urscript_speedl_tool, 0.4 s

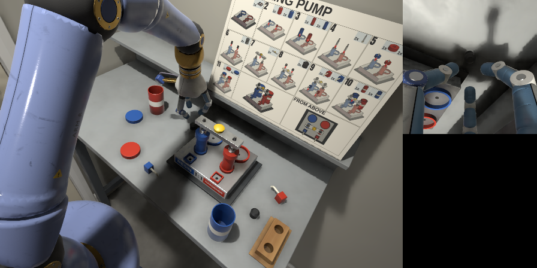R 11 498 573, 8 99 10, 62 -13 77, 37, tips 0 -26 147, 23 13 147, -23 13 147. Base. Camera 589, 6 73 68, 100 -8 0

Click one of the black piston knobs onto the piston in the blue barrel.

speedl(in_tool([0.001, 0.000, 0.023, 0.00, 0.00, 0.00]), a=5)
rq_move(188)
set_thumb([0.000, 0.000, 0.000])
set_index([0.000, 0.000, 0.000])
set_middle([0.000, 0.000, 0.000])
set_base([0.000, 0.000, 0.000])
